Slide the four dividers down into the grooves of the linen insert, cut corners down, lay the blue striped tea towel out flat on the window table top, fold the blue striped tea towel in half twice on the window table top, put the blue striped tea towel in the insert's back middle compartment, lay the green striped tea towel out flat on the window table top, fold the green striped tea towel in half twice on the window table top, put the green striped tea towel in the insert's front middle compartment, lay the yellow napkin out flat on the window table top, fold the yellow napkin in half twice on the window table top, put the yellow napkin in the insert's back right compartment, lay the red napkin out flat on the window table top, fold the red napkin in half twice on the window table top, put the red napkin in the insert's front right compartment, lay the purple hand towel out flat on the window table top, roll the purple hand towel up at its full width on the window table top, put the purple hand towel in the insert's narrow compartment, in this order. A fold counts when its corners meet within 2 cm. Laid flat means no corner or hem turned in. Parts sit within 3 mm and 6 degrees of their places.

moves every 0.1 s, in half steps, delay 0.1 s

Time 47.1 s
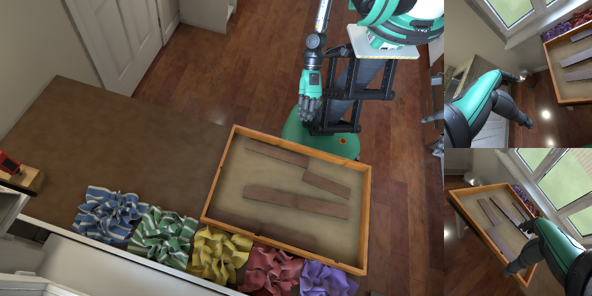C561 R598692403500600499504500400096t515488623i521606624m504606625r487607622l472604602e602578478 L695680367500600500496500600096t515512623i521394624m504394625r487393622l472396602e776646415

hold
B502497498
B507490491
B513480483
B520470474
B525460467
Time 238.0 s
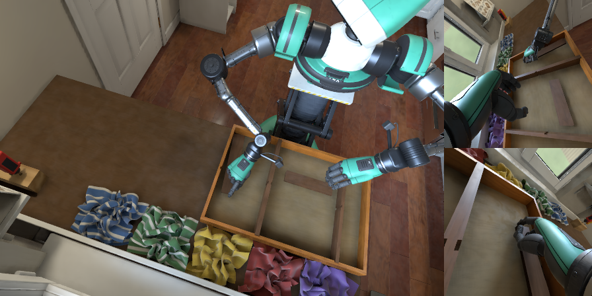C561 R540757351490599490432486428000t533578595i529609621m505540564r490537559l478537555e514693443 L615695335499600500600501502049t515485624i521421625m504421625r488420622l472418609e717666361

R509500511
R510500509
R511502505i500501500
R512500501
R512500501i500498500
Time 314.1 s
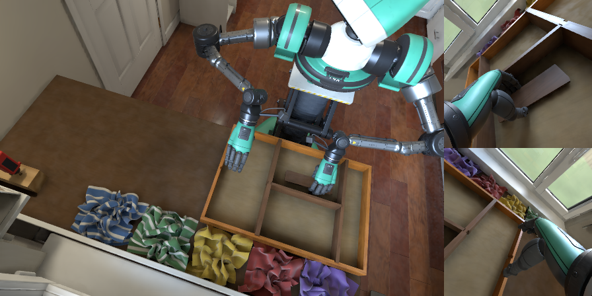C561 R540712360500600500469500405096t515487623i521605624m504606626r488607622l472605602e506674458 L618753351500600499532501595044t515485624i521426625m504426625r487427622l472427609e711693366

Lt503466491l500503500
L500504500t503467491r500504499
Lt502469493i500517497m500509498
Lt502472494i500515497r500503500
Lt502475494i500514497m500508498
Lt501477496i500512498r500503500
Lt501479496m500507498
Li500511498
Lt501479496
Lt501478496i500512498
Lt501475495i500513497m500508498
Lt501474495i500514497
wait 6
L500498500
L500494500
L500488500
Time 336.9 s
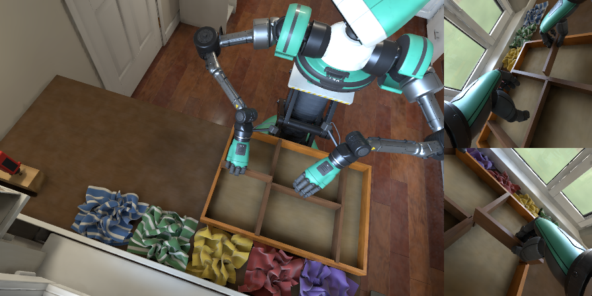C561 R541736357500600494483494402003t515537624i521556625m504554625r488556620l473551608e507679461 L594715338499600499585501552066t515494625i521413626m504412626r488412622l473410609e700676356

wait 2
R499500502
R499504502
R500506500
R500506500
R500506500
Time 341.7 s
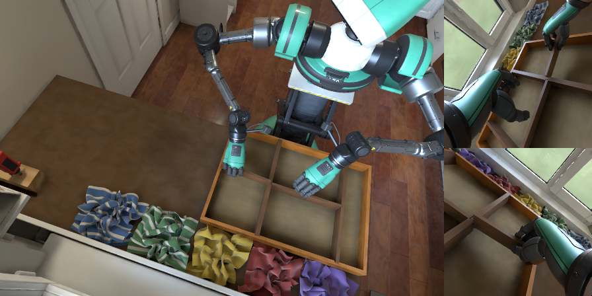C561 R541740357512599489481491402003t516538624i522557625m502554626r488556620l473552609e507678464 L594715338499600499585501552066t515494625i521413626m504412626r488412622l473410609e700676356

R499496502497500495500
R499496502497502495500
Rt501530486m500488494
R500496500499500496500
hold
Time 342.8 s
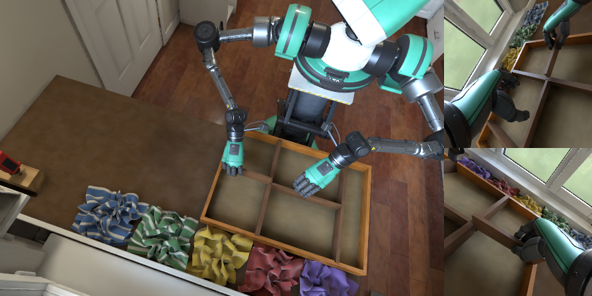C561 R541739357517598487480491403003t516537624i523556625m502554625r488556620l474552609e506676466 L594715338499600499585501552066t515494625i521413626m504412626r488412622l473410609e700676356

hold
R504498499
Rm503486492l499500500
hold
hold
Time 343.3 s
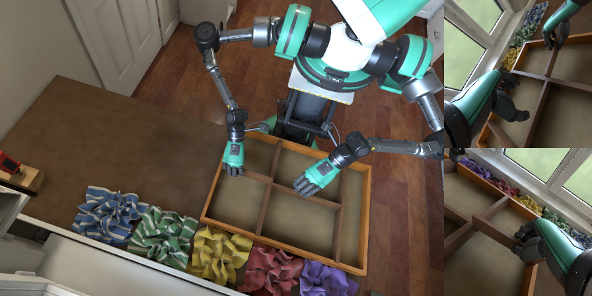C561 R541739357517598487480491403003t516537624i523556625m505554626r488556620l473553609e507677465 L594715338499600499585501552066t515494625i521413626m504412626r488412622l473410609e700676356

R504500499m500488494
hold
R500498500
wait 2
R502500501
hold
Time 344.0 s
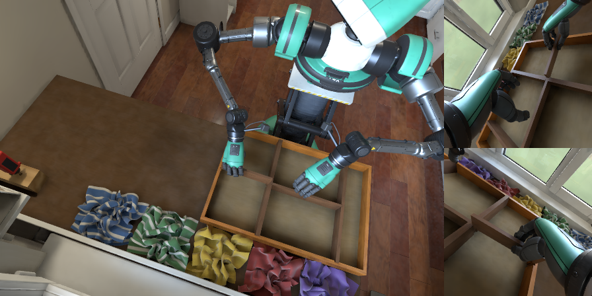C561 R541739357517598487480491403003t516537624i524556625m507554626r488556620l473553609e507677465 L594715338499600499585501552066t515494625i521413626m504412626r488412622l473410609e700676356

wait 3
R501498502
hold
hold
R499500502t501530486m498488493
R499502502
hold
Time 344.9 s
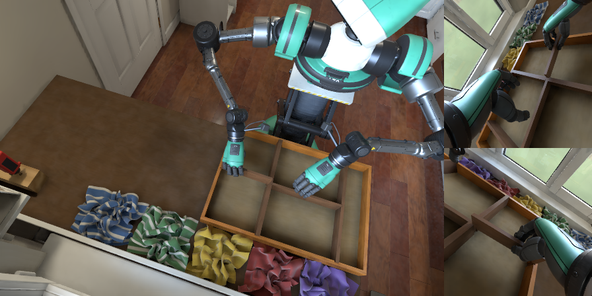C561 R541739357517598487480491403003t516537624i524556625m505554626r488556620l473553609e507677465 L594715338499600499585501552066t515494625i521413626m504412626r488412622l473410609e700676356

R499502502t502530486m502486492
R500502500
R500504500
R502504501m499488493
hold
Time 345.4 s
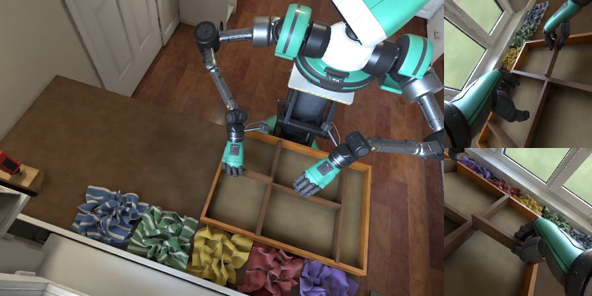C561 R541740357517598487480491403003t517537624i524556625m506554625r488556620l473553609e507677465 L594715338499600499585501552066t515494625i521413626m504412626r488412622l473410609e700676356

R502502501
R499502502i496483492m502486492
R499504502
Ri498484493m500487493
R500502500i500487494m496490495
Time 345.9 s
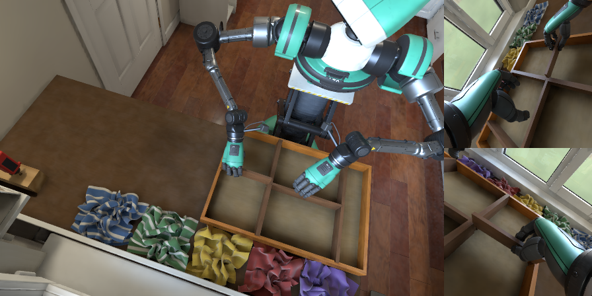C561 R541740357517598487480490403003t517537624i520555624m509554625r488556620l473553609e507677465 L594715338499600499585501552066t515494625i521413626m504412626r488412622l473410609e700676356

R500502500
R500502500i499485494m498488494
Rt502529486m500486492
hold
hold
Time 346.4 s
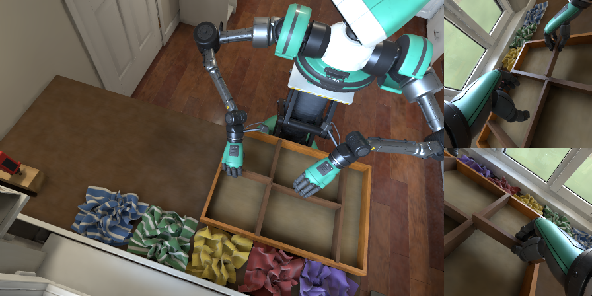C561 R541741357517598487480491403003t516537624i521556625m505554625r488556620l473553609e507677465 L594715338499600499585501552066t515494625i521413626m504412626r488412622l473410609e700676356

hold
R502500501
R500504500
R499506502
R499508502
R502508501
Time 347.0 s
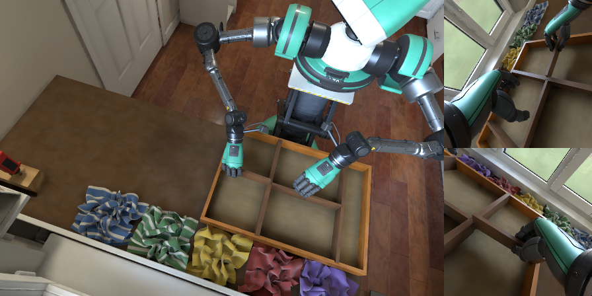C561 R541742357517598487480491403003t516537624i521556625m504554625r488556620l473553609e507677465 L594715338499600499585501552066t515494625i521413626m504412626r488412622l473410609e700676356

R502510501t501529487m501485492
R501508502
R501508502m499486493
R501510502t500529486i498485493m496488494
R501512502m499486492
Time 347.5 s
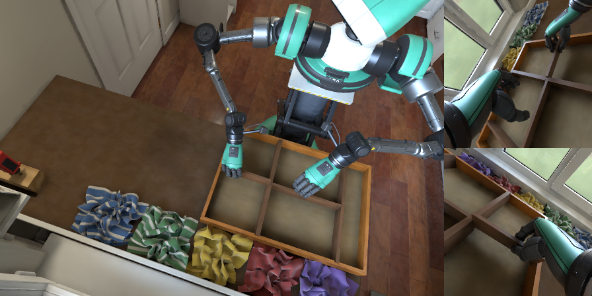C561 R541744357517598487480490403003t516538624i521556625m506554625r488556620l473553609e507678465 L594715338499600499585501552066t515494625i521413626m504412626r488412622l473410609e700676356

R499510502m504483490
R499510502
R499510502
R499510502
R499512502
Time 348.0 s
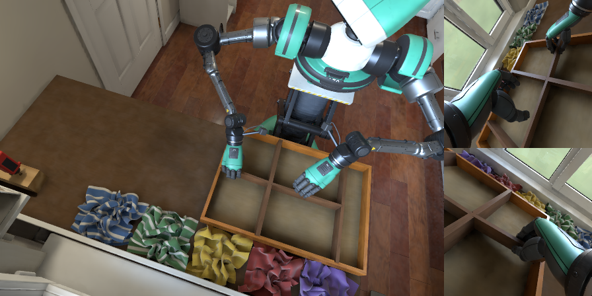C561 R541747357517598487480490402002t515538624i518556625m502554625r488555620l473553609e507679465 L594715338499600499585501552066t515494625i521413626m504412626r488412622l473410609e700676356

R499514502
R499510502t501528487i501485494
R502508501
R502508501
R502510501
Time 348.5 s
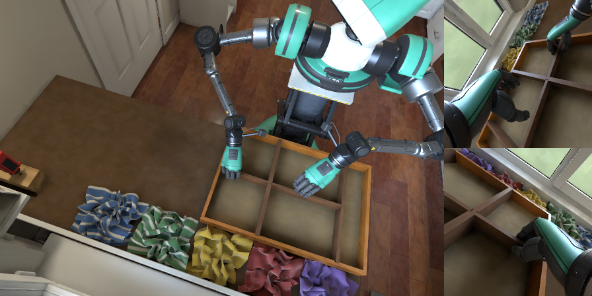C561 R541749357517598487480490402002t515538624i519557625m502554625r488555620l473553609e507680464 L594715338499600499585501552066t515494625i521413626m504412626r488412622l473410609e700676356

R501510502
hold
Rt500528487l500499500
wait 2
R500500500500500500500
hold
Rt499528487m503483489l499499500
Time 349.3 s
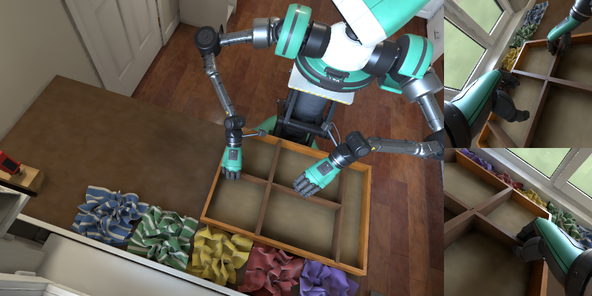C561 R541750357517598486480490402002t515538624i519557625m502554625r488555620l473552609e507681464 L594715338499600499585501552066t515494625i521413626m504412626r488412622l473410609e700676356

hold
R500500500
Rm501484490
hold
Rm500485491
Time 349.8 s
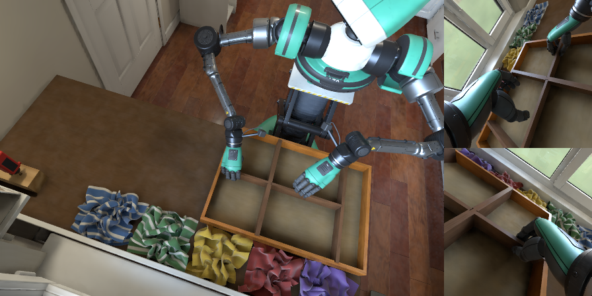C561 R541750357517598487480490402003t515538624i519556625m506554625r488556620l472552609e507681464 L594715338499600499585501552066t515494625i521413626m504412626r488412622l473410609e700676356

Rt499524490i501487495m499488494
Rt499510496i501495498m498494497
Rt500500499i499500500m499500500l500501500
Rt500499500i499501500m500501500r500501500
Rt500499500i499502500m501502500r500503500l500502500
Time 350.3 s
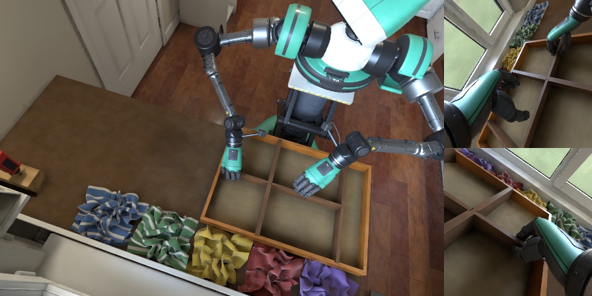C561 R541750357517598486480490403006t515536624i519557625m506556626r488556620l472552609e507681464 L594715338499600499585501552066t515494625i521413626m504412626r488412622l473410609e700676356

Rt500499500i500502500m501502500r500503500l500503500
Rt500496500i500504500m501505500r500505500l500506500
R500498500t500490500i501510500m499508500r500510501l500514500
Rt500486500i501515500m499512500r500511501l500519500
Rt500484500i501517500m499515500r500514502l500517501
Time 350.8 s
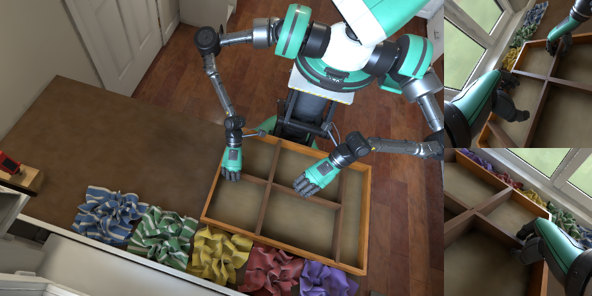C561 R541750357517598487480490403021t515528624i519566625m506564626r488565620l472564609e507681464 L594715338499600499585501552066t515494625i521413626m504412626r488412622l473410609e700676356

Rt500488500m499514499r500513501l500513500
Ri501505500l501508499
Rm499504500
hold
hold
hold
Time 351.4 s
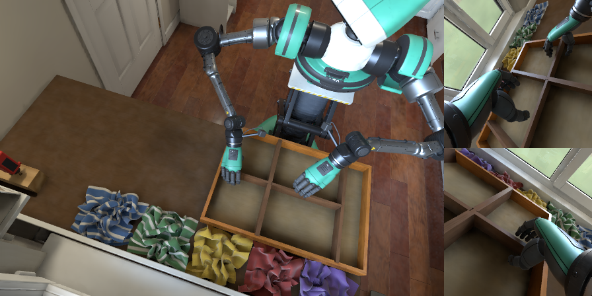C561 R541750357517598486480490403051t515514624i521579625m504580625r488580622l473582609e507681464 L594715338499600499585501552066t515494625i521413626m504412626r488412622l473410609e700676356

R499490502 L506496500500494500500
R499480502 L515492500500490500500
R499464502 L525488501500484500500
R499450502502502501500 L530486502500478500500
R499438502503502503500 L538484498500472500500
R499434502505504505500 L541484495500470500500
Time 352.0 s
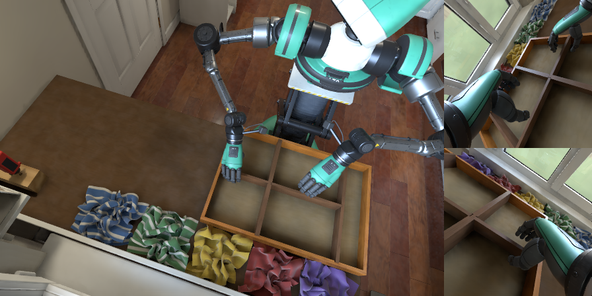C561 R540742358517598487479491403051t515514624i521579625m504580625r488580622l473582609e507677466 L600713338499600499577501563066t515494625i521413626m504412626r488412622l473410609e705675357

R501436504506506508500 L544488492501470498500
R505438504508506509500 L544490490501470498500
R503440503510506509500 L545492488500468500500
R501438502509508511500 L544492490500468500500
R501438502509508511500 L546494490501468498500
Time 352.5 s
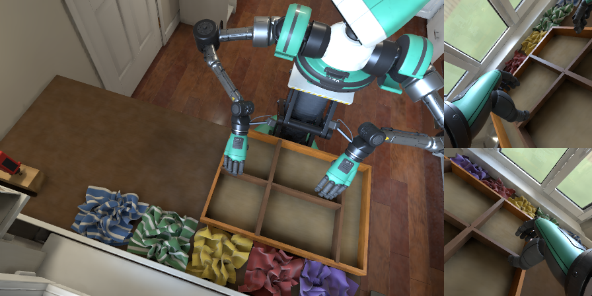C561 R540727359510599492475494403051t515514624i521579625m504580625r488580622l473582609e506674465 L610710336499600499559501581066t515494625i521413626m504412626r488412622l473410609e710674359

R502440501509508511500 L544492490501470498500e521488508
R502448501508506509500 L538492490500474500500e519488507
R501456502506504508500 L532492490500478500500
R501468502505504505500 L525496493501484498500
R499478502503502503500 L516496494501488498500
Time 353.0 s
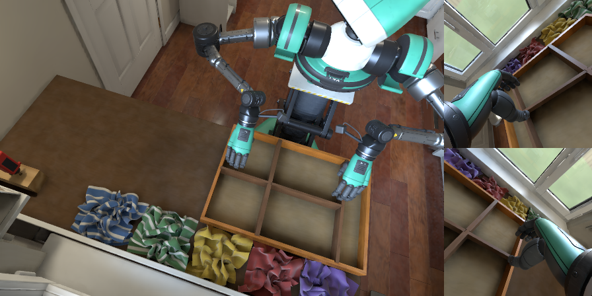C561 R540713359501600498470499405051t515514624i521579625m504580625r488580622l473582609e506674459 L621708333499600499537501593066t515494625i521413626m504412626r488412622l473410609e715672361

R500488500 L507496496
R500496500502500501500
hold
hold
hold
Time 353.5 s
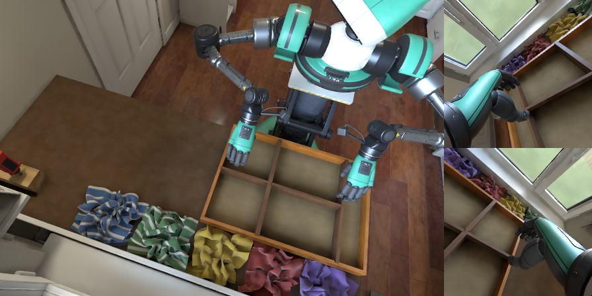C561 R540710360500600500469500405051t515514624i521579625m504580625r488580622l473582609e506674457 L623708332500600500532500595066t515494625i521413626m504412626r488412622l473410609e716672361

hold
B500499500
B500495500
L499500502 B500489500
B500482500
B500476500
B500470500
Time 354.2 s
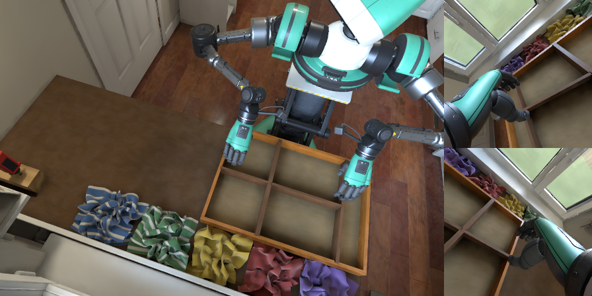C561 R537710361499600500469500405051t515514624i521579625m504580625r488580622l473582609e502674458 L619708333500600500532500595066t515494625i521413626m504412626r488412622l473410609e712672363

B500464500
B500459500
B500455500
B500450500
B500445500
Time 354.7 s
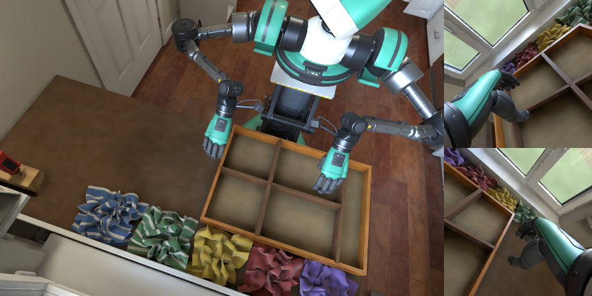C561 R518710367500600500469500405051t515514624i521579625m504580625r488580622l473582609e484674465 L601708339500600500532500595066t515494625i521413626m504412626r488412622l473410609e694672369

B500442500
B500439500
B500436500
B501434500
B501433500
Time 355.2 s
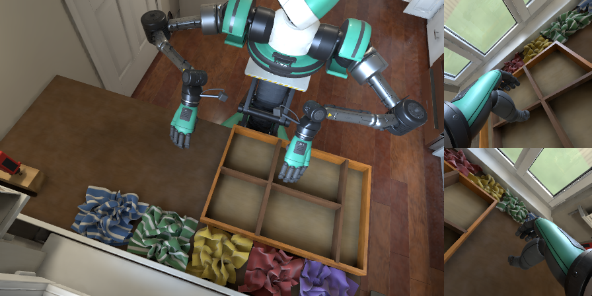C561 R490710377500600500469500405051t515514624i521579625m504580625r488580622l473582609e455674474 L572708349500600500532500595066t515494625i521413626m504412626r488412622l473410609e665672378

B500432500
B500432500
B500432500
B500433500
B500435500
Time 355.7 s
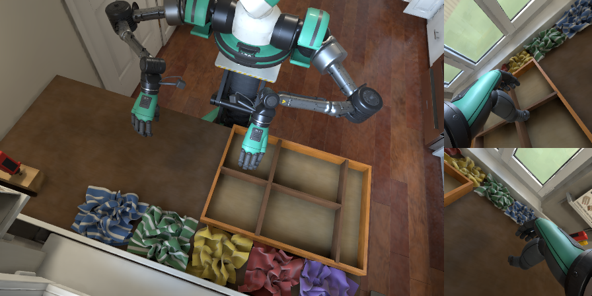C561 R456710388500600500469500405051t515514624i521579625m504580625r488580622l473582609e422674485 L539708360500600500532500595066t515494625i521413626m504412626r488412622l473410609e632672389

B500437500
B500440500
B500443500
B500447500
B500450501
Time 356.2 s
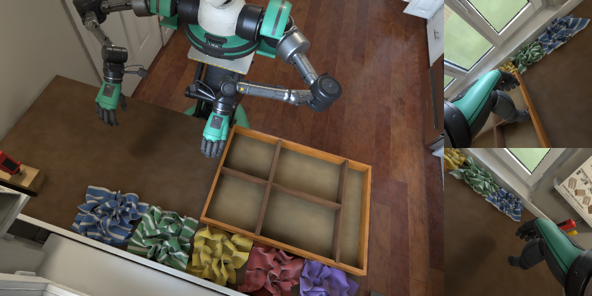C561 R426710398500600500469500405051t515514624i521579625m504580625r488580622l473582609e392674495 L508708370500600500532500595066t515494625i521413626m504412626r488412622l473410609e601672400

B500455500
B500460500
B500466500
B501472500
B500478500
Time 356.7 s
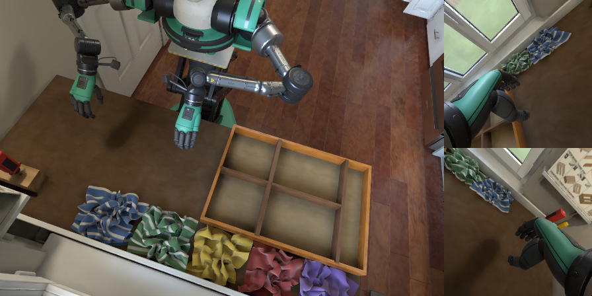C561 R404710405500600500469500405051t515514624i521579625m504580625r488580622l473582609e370674502 L487708378501600500532500595066t515494625i521413626m504412626r488412622l473410609e580672407

B500484500
B500490500
hold
hold
hold
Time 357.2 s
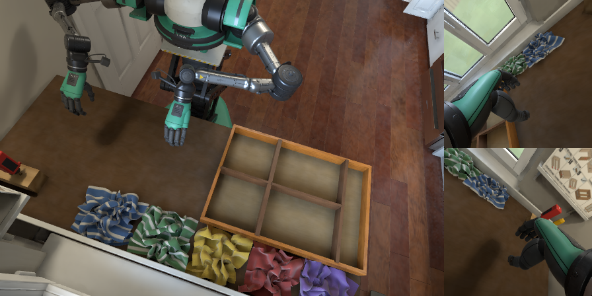C561 R397710407500600500469500405051t515514624i521579625m504580625r488580622l473582609e363674505 L480708380501600500532500595066t515494625i521413626m504412626r488412622l473410609e573672409

hold
hold
hold
hold
hold
